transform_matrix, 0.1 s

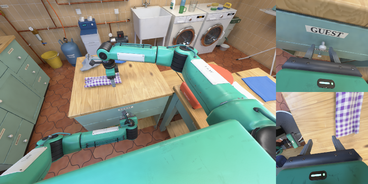R 639 -3 932, 0 0 -100, 100 -7 0, 70. L 488 -40 704, 79 0 -62, 0 -100 -1, 50. Base. Camera 128 -21 1429, 60 -17 -78, -28 -96 0
right matrix: 0.069 0.998 0.000 0.639 0.998 -0.069 0.000 -0.003 0.000 0.000 -1.000 0.932; gripper: 0.070
left matrix: 0.616 -0.004 0.788 0.488 -0.012 -1.000 0.004 -0.040 0.788 -0.011 -0.616 0.704; gripper: 0.050
base: 0.000 0.000 0.000

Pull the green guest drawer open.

left matrix: 0.616 -0.006 0.788 0.499 -0.013 -1.000 0.002 -0.040 0.788 -0.011 -0.616 0.695
